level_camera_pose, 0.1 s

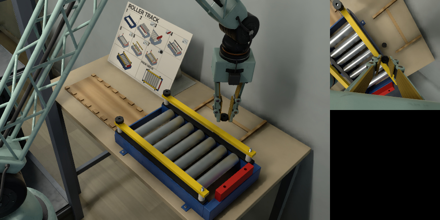R 207 825 940, -1 100 1, 100 1 0, 28. Camera 990, 0 65 76, 100 0 0
R552706485499600501600501500028

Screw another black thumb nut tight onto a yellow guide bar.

R557706476500600500595500531019
